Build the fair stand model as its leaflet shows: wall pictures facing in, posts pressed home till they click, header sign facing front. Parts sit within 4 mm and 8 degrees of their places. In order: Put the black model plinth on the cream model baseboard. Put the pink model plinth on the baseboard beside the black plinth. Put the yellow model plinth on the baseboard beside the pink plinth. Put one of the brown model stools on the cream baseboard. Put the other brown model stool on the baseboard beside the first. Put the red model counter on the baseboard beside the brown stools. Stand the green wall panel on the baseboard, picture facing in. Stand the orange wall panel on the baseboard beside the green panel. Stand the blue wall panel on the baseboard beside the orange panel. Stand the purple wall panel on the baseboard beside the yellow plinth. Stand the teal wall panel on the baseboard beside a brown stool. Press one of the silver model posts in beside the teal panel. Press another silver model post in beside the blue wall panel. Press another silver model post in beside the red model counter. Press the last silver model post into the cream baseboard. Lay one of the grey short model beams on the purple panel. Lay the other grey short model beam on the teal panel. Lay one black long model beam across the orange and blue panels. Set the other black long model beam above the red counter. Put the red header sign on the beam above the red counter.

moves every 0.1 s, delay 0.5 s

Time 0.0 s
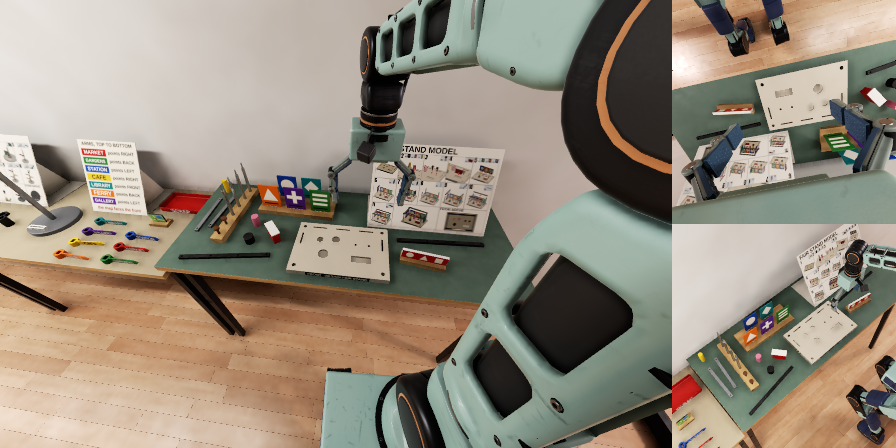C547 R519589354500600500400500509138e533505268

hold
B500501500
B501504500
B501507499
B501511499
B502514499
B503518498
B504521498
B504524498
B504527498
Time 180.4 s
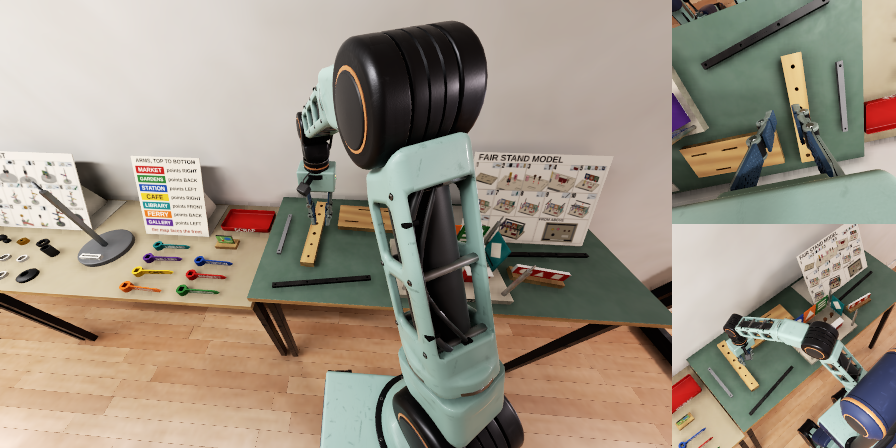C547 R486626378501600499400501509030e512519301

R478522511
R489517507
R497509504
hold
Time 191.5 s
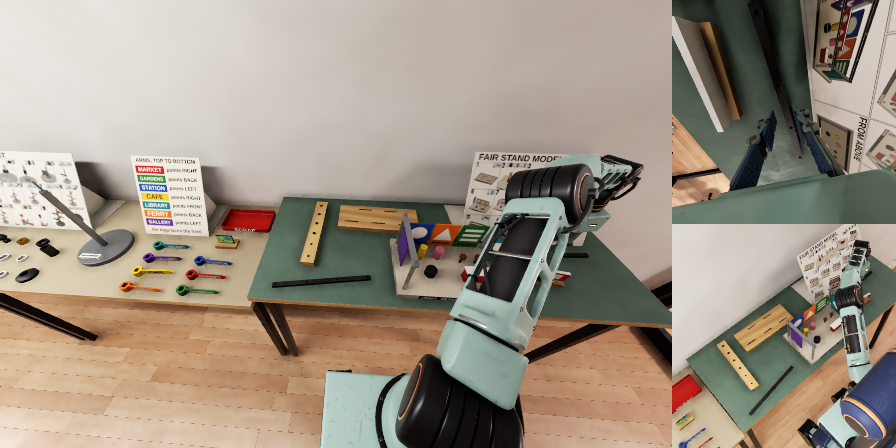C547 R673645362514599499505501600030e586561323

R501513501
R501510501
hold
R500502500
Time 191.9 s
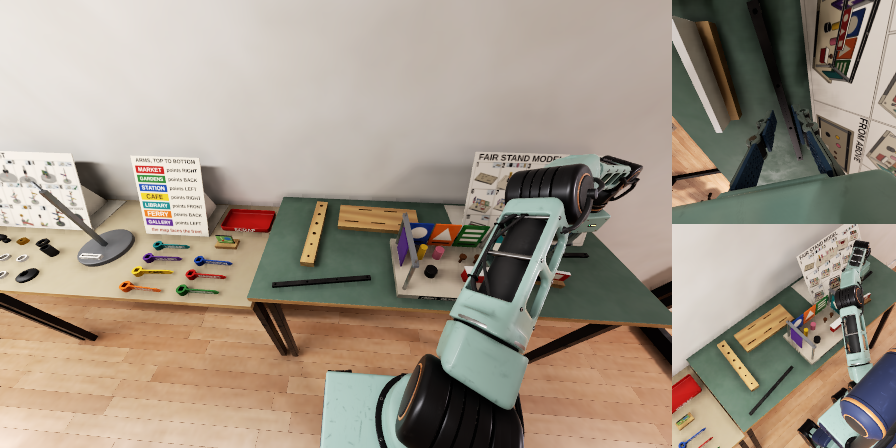C547 R673646362514599499505501600030e586561323

hold
R500500500501500500470
hold
hold
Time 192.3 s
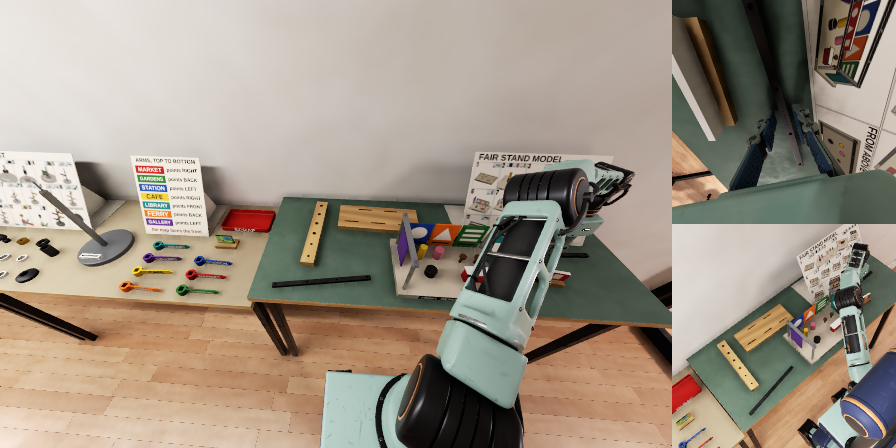C547 R674651363514599499504501600030e587563323

hold
hold
hold
R501497500
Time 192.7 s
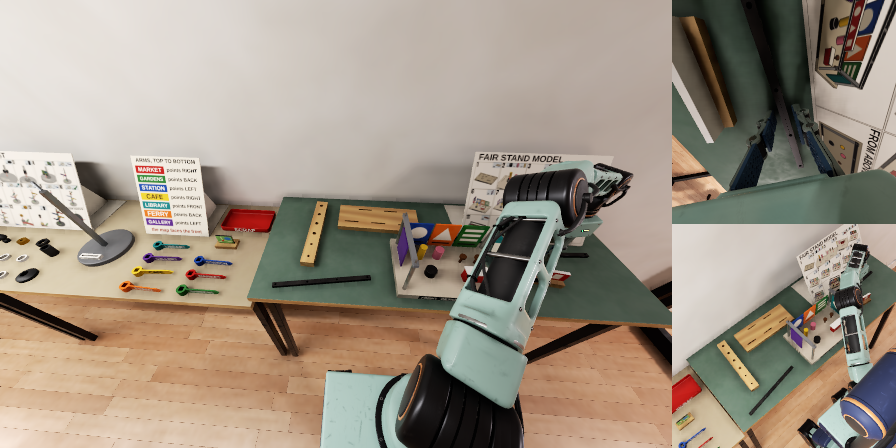C547 R674651363514599499504500600030e587563323

R501490500
R501488500
hold
hold
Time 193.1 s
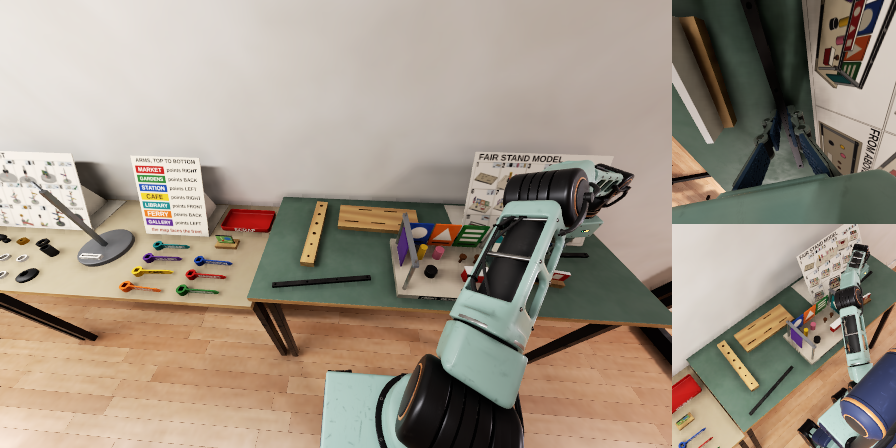C547 R674651363514599500504500600013e587563323

hold
R500491500
R500480500
R499467499
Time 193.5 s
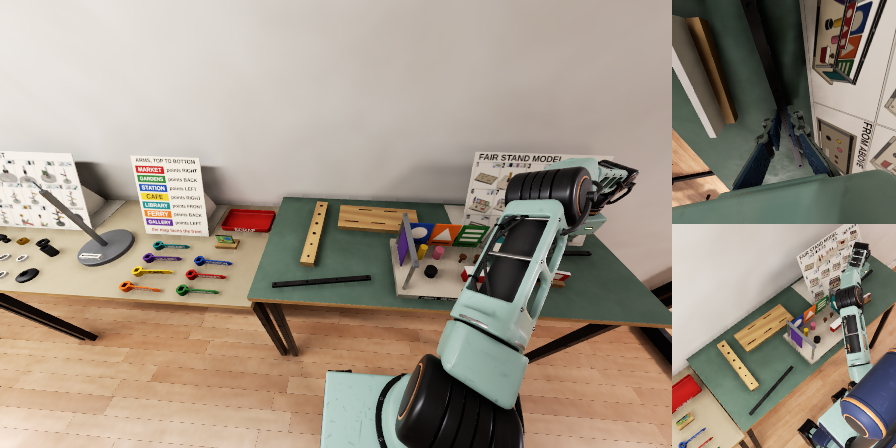C547 R674648363514599500504500600013e587562323

R496458498
R489447497
R481441496499501500500
R473441495e474467495
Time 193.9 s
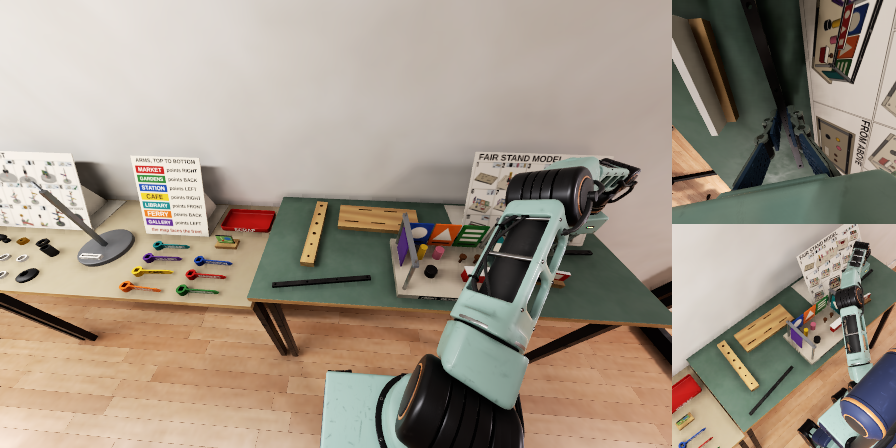C547 R674647362514599500504500600013e587561322

R466448494e468466495
R456456496499501501500e460464493
R446464499e454464491
R440476503499501501500e452468490
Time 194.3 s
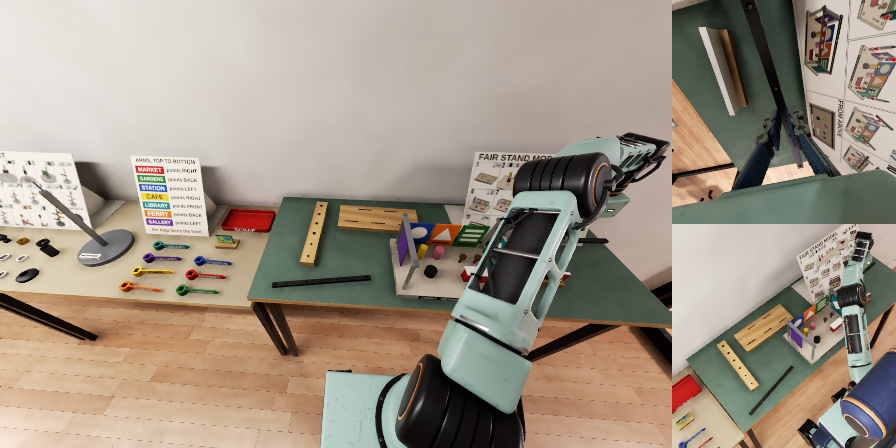C547 R672629362514599500504499600013e584553320

R438485505499501501500e452473488
R437492507499501501500
R434497508499501501500
R435501509
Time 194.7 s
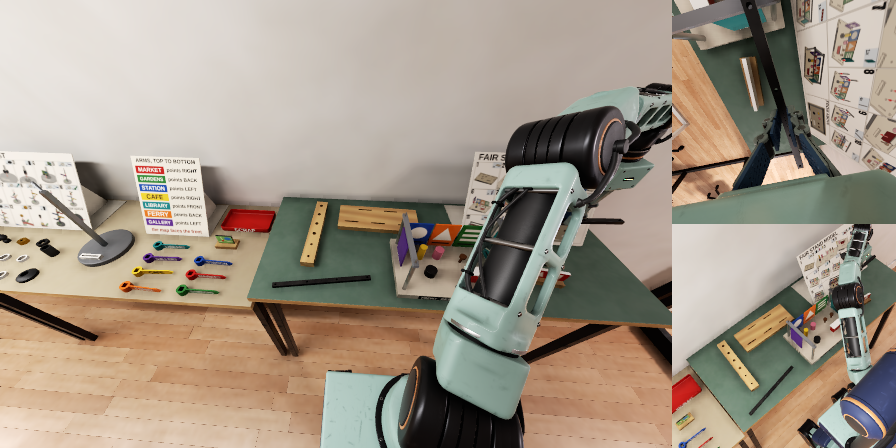C547 R657606360515599500506499600013e570537317

R434506510499501501500
R437507511
R444508512
R454511510500501501500
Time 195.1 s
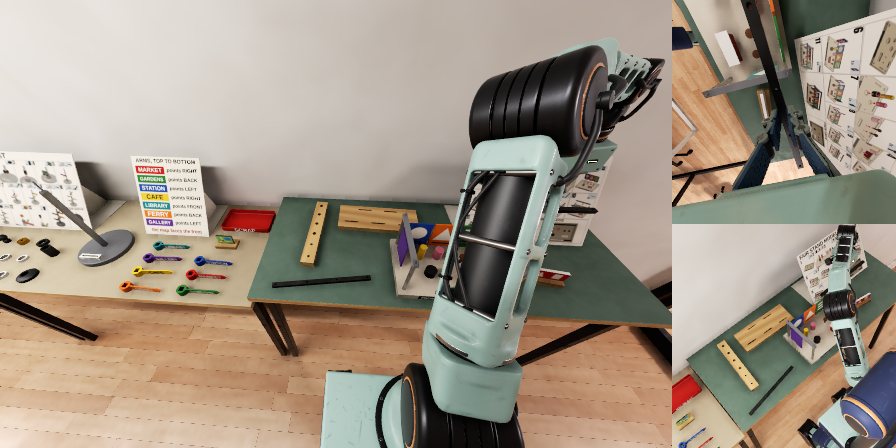C547 R631598362515599500507499600013e548524312

R465514508
R481515506e489503503
R492516503
R498511501
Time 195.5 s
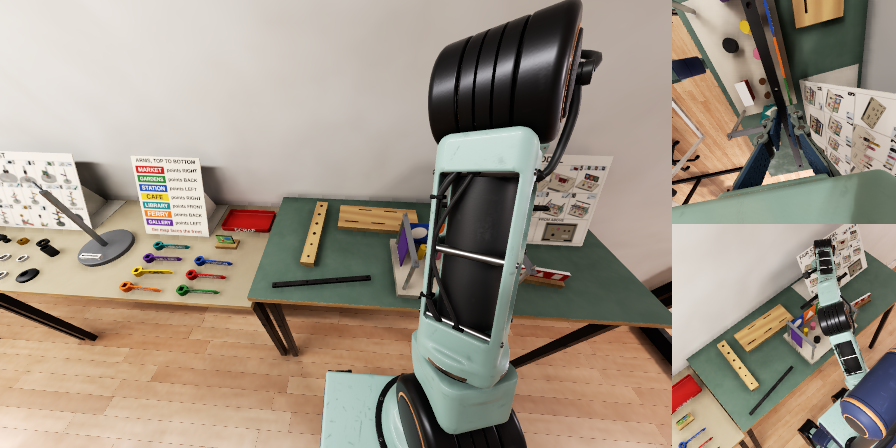C547 R603600367515599499508500600013e533517304

hold
hold
hold
hold
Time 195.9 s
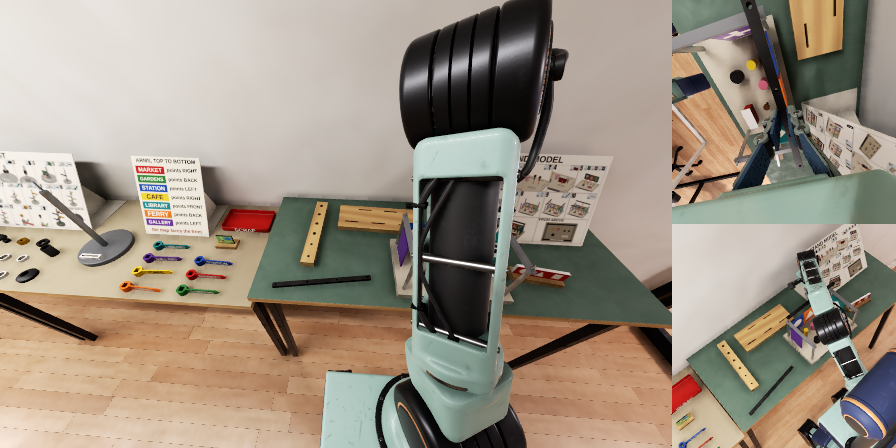C547 R588606371514599498509500600013e526518304

R501501500
R501503501
R501505501
R500505501
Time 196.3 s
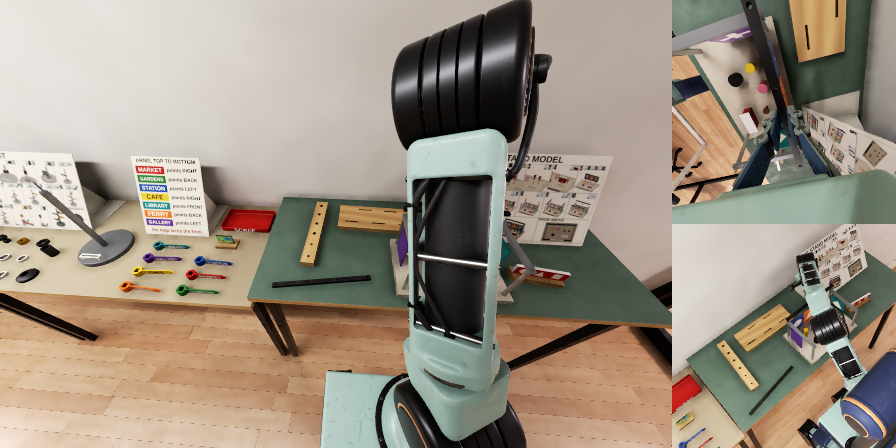C547 R587608371514599499509500600013e526518304

R500506501
R500506501
R500504500
hold
hold
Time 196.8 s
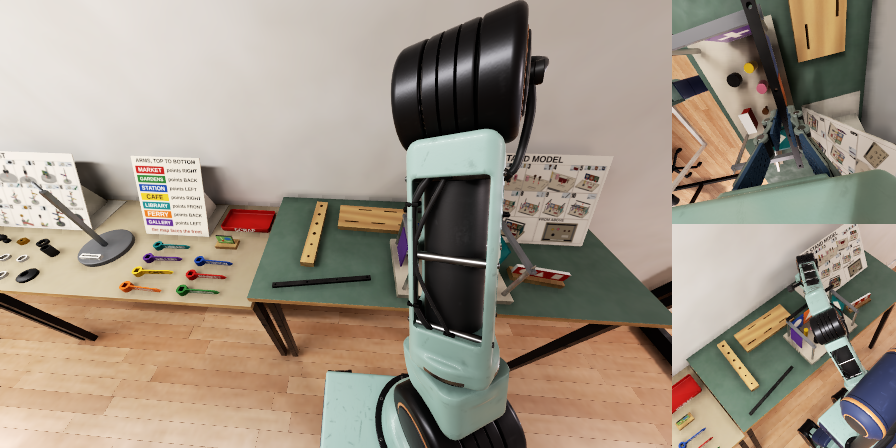C547 R588609371514599498509500600013e526518305

hold
R500504500
R500508501
hold
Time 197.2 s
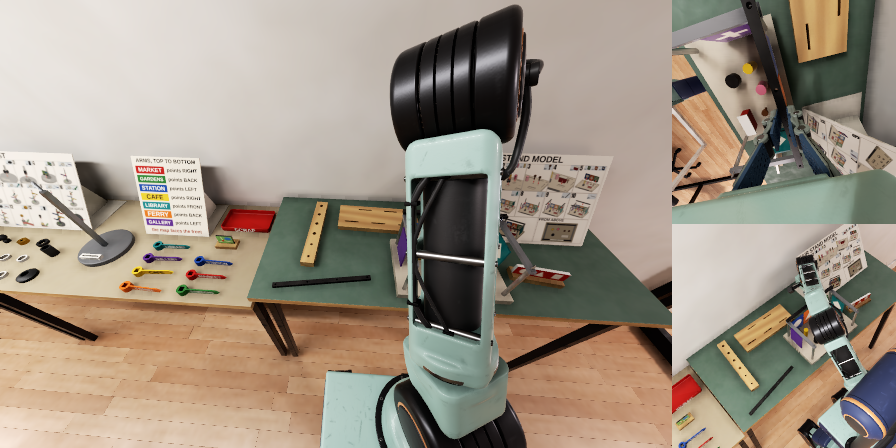C547 R588611371514599498509500600013e526519305

R500502501500500500516
hold
R500500500
hold
hold
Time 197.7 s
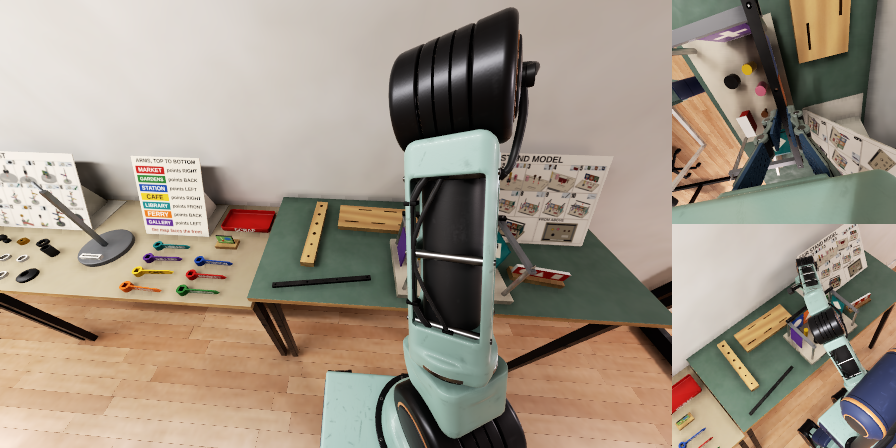C547 R588613371514599498509501600013e526519306

hold
R500491500
R498483500
R490481497500500500504
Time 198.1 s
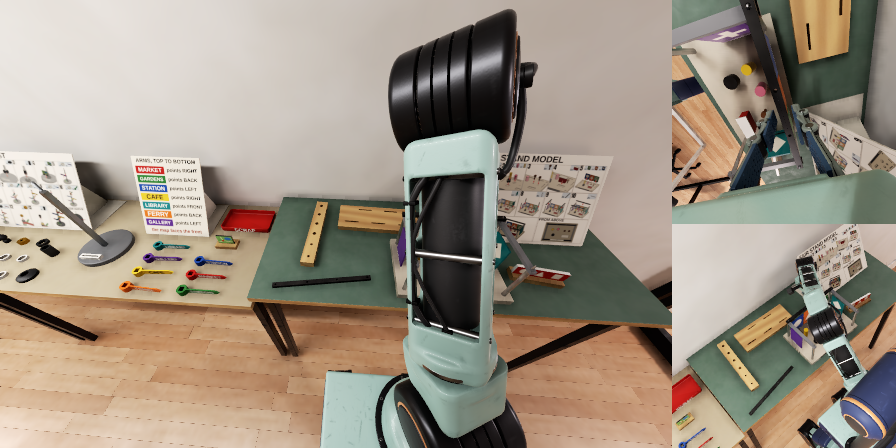C547 R588613372514599498509500600029e526519306

R480484493
R465490488500499501500
R453497484500498501497
R445503482500498502500
R442507481499498503500
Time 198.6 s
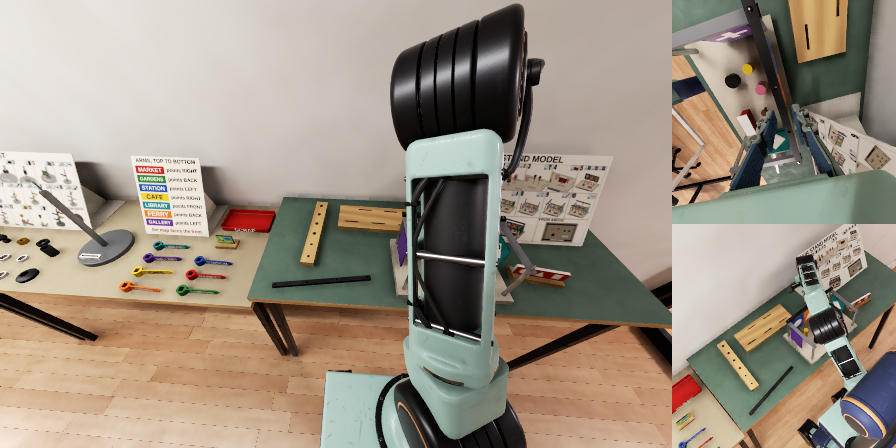C547 R587610372514599499509500600029e526518305

R441512477499498503500
R443516476500497503500
R443520475500497504500
R444524476499497504500
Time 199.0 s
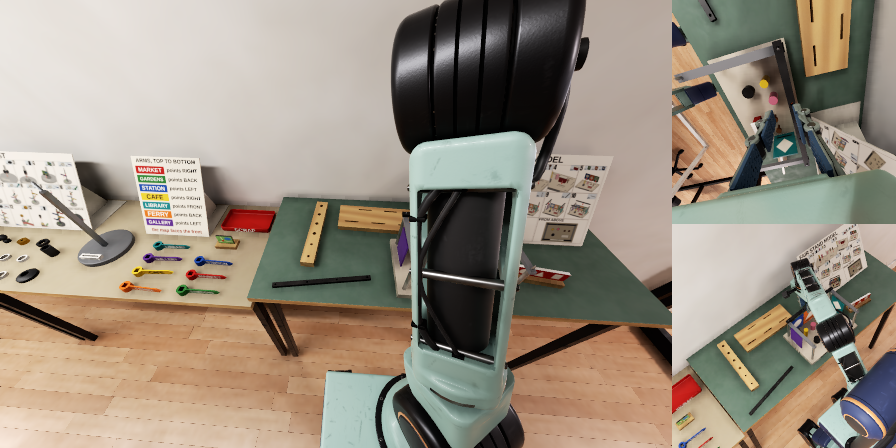C547 R573605367513599499508500600033e522513294

R444527477499497504500
R446528478499497504500
R447528480500497504500
R447528482500497503500e481504500
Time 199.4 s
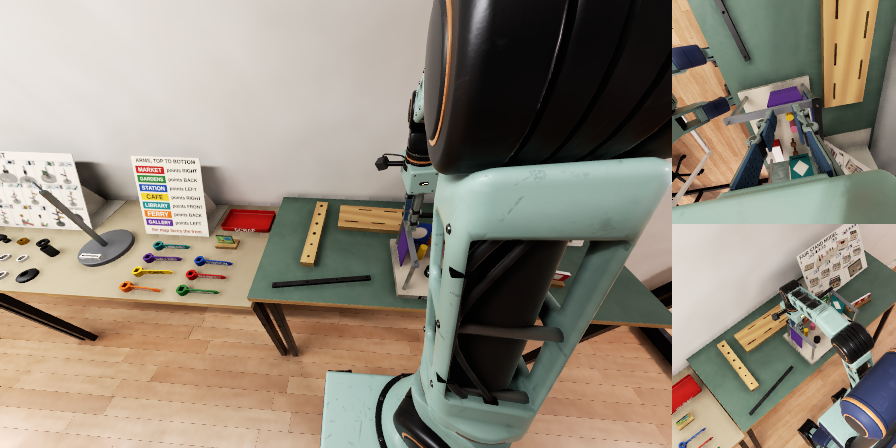C547 R548610358510599500504499600030e522507279

R448527484500497503500
R448527487500497503500
R456529491499498503500
R467530495
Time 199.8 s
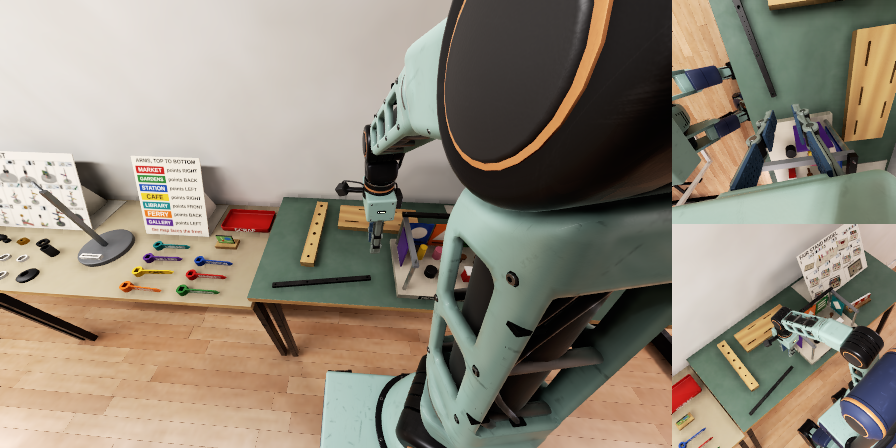C547 R524622349505600500499500600030e522506273

R480526497500499502500
R490520498
R497510499
hold
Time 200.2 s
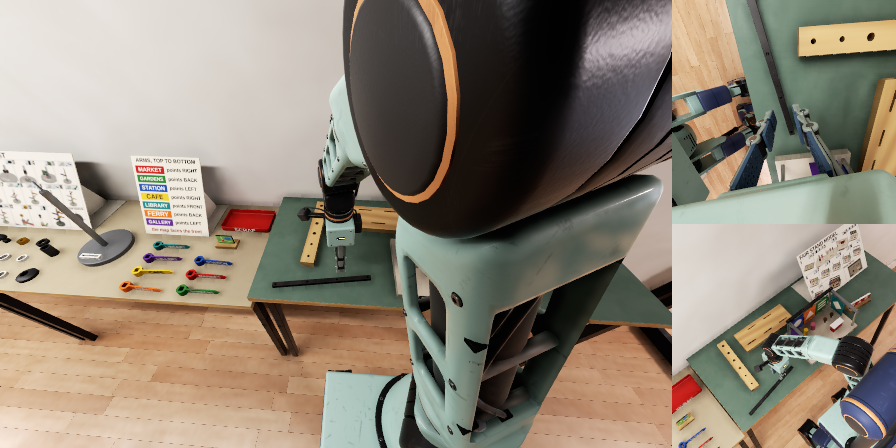C547 R501634342502600500495500600030e512508274

R500500500
hold
R500501501
R500506501
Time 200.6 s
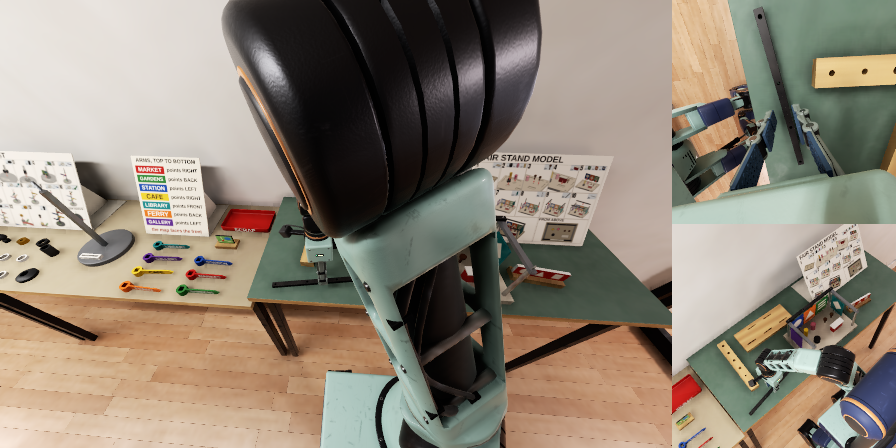C547 R491645340501600499493501600030e502513279

R499511502
R499513502
R500511502
R500506501
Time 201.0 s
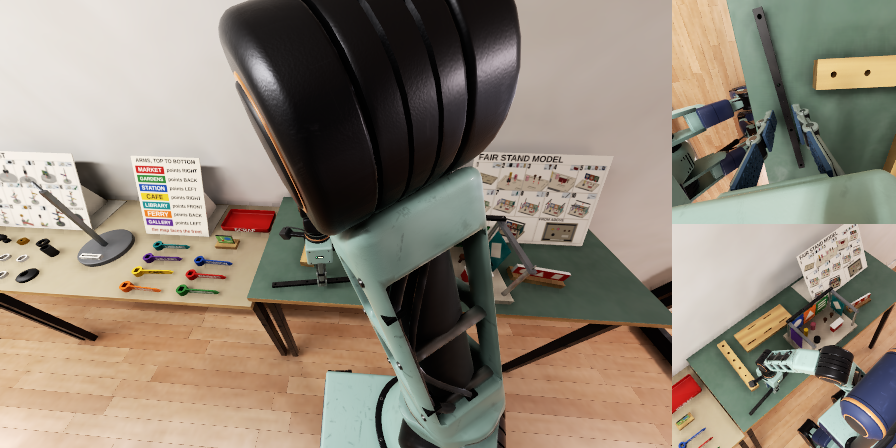C547 R490646340500600500493500600030e502513280

hold
hold
R500500500500501501470
hold
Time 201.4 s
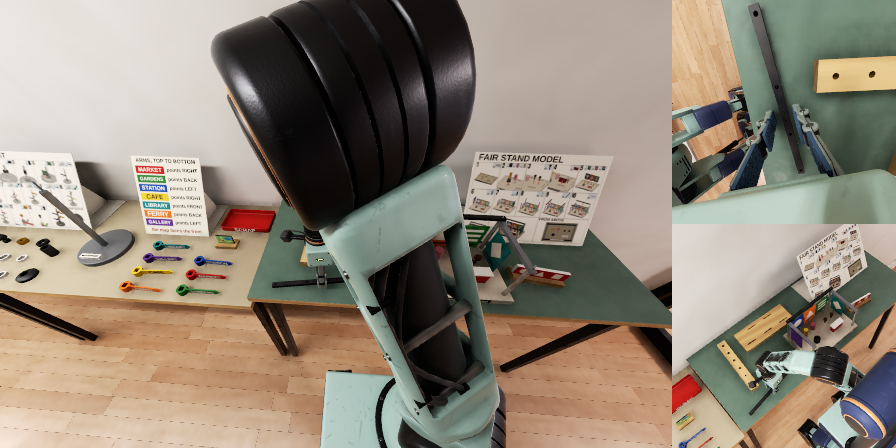C547 R490650341500600500493500600030e500515282

R501500500500500500500
hold
R500500500
hold
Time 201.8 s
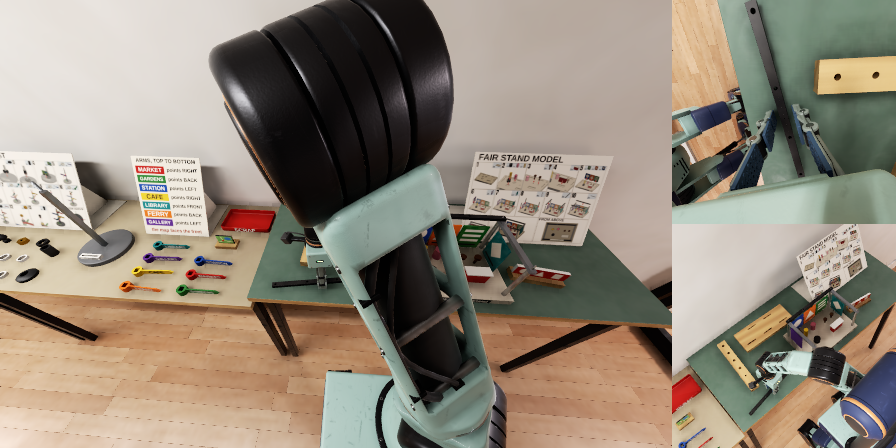C547 R490651341500600500493500600030e499516283

R500499500
R500493500
R499487500
R499490501
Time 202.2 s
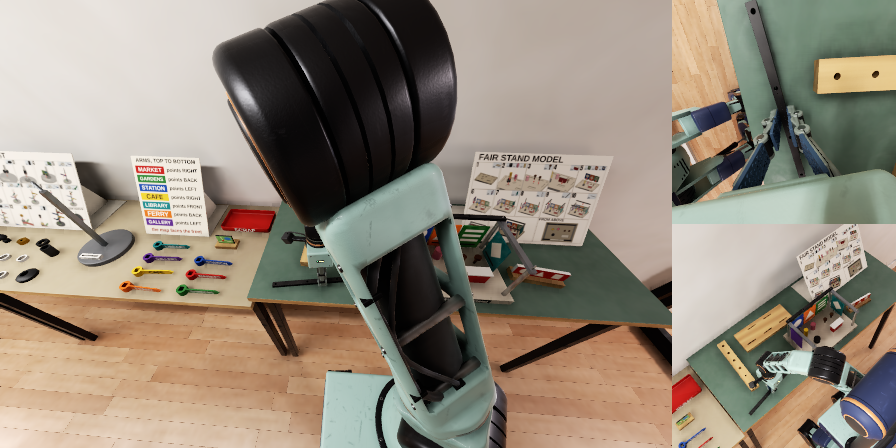C547 R490651341499600500494500600013e499515283

hold
R500500500
hold
hold
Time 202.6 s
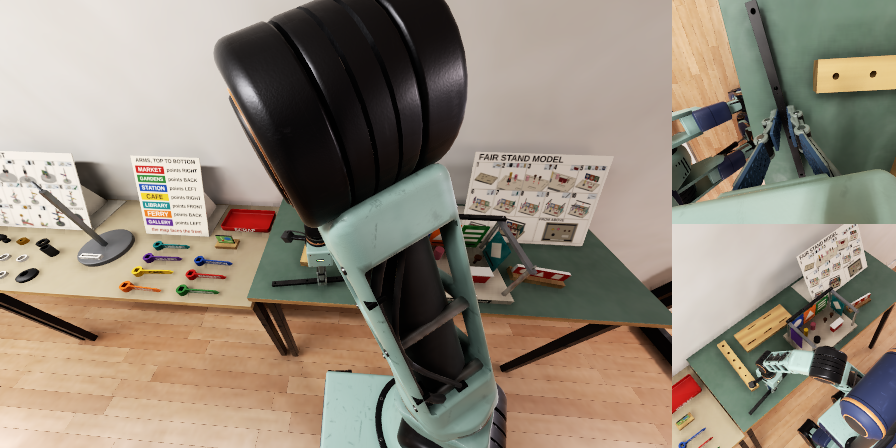C547 R490649341499600500494500600013e500515283

Re505499503
Re511497506
Re515497508
Re516497508
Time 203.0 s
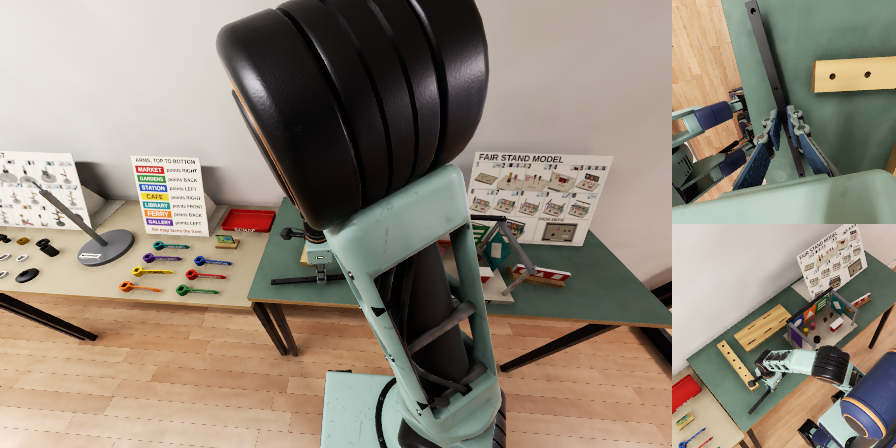C547 R490648341499600500494500600013e501514281

Re515497508
Re514498507
Re514499507
Re514499507
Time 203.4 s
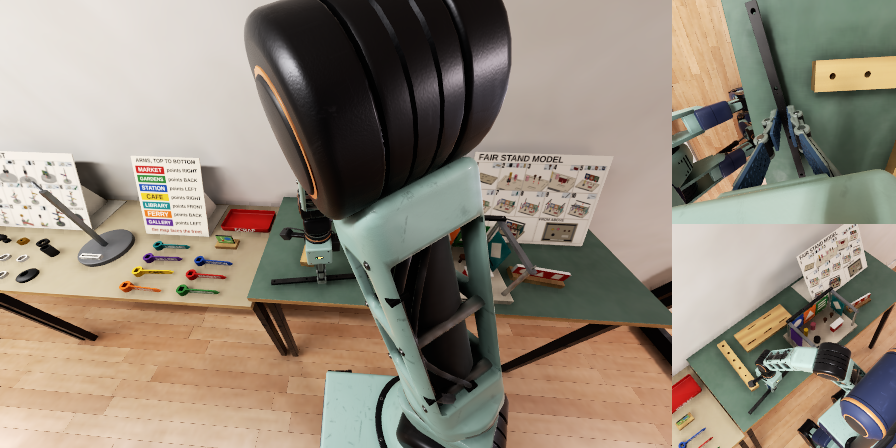C547 R490648341499600500494500600013e503513283

Re513499507
R500494501
R500486501
R503475500500501500500
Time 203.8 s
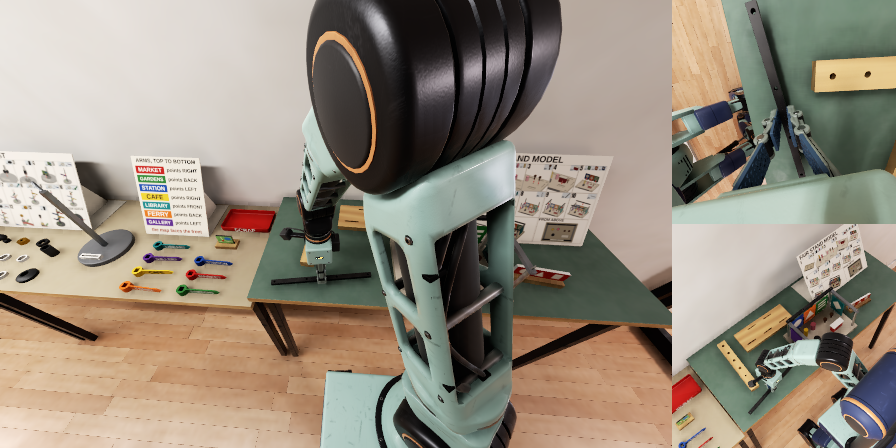C547 R490648341500600500494500600013e510512286

R507466499
R513457499500501500500
R519450501499502500500
R527449502499502500500
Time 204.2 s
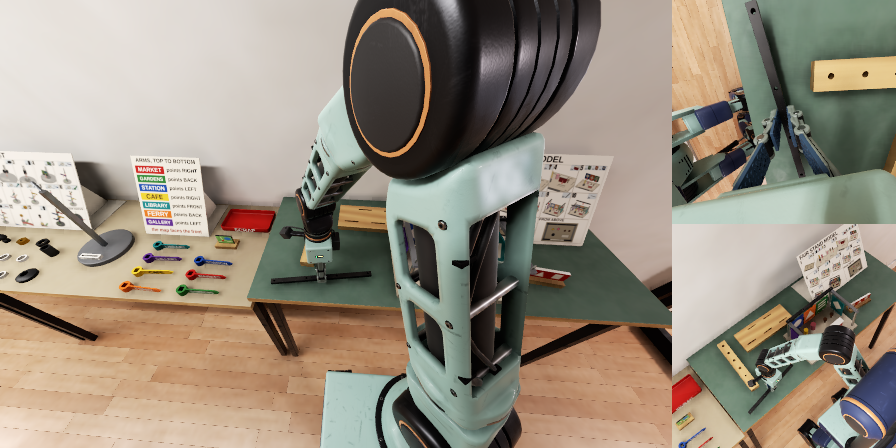C547 R490646341499600500494500600013e515512287

R535453502499502499500
R542459500499502499500
R547463498500502499500
R553470496500503499500
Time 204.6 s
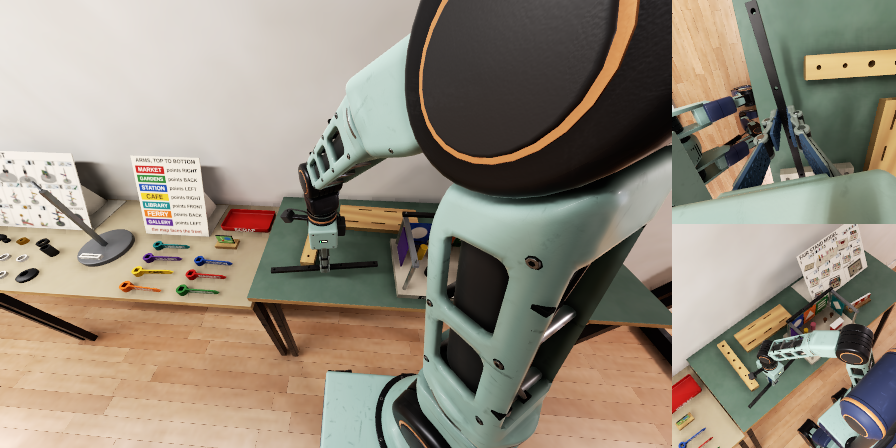C547 R494630341499600500495499600013e522507278

R557477495499503499500
R558484493499503499500
R559488491499503499500
R561492488
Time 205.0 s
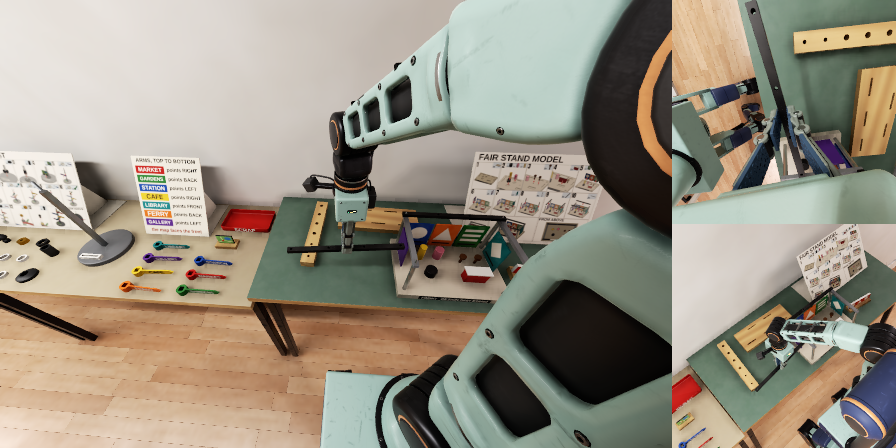C547 R510610341499600500499500600013e532504265

R562497487500502499500
R562501487500503499500
R561504489
R558508492499502499500
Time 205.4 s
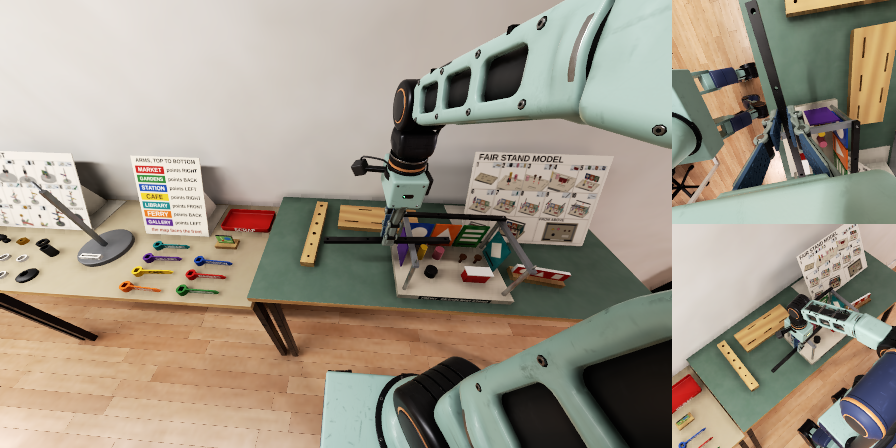C547 R537600337499600500503500600013e539504253

R553511494
R544513495500501499500
R532514497500501499500
R520515499
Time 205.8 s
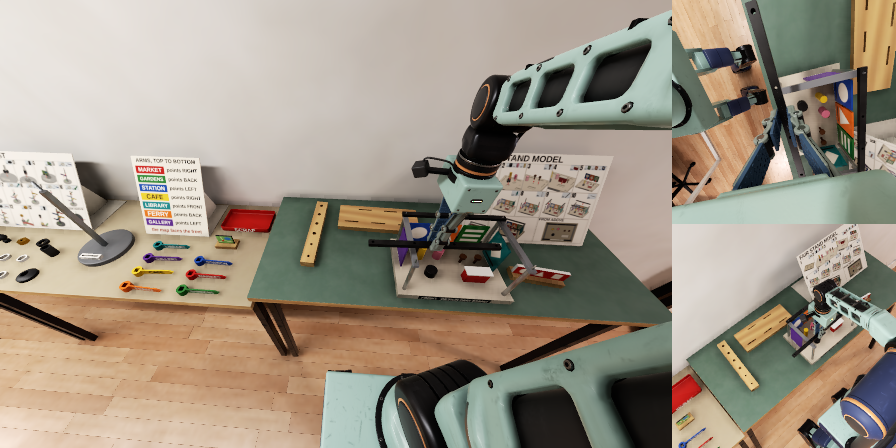C547 R560599332498600500506500600013e540504250

R509516501
R503511501
hold
hold
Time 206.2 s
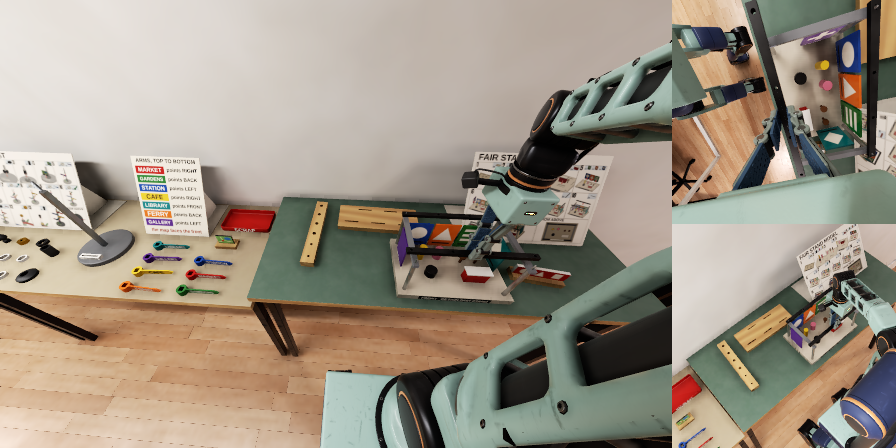C547 R581604329498600500508500600013e540504257

hold
hold
hold
hold
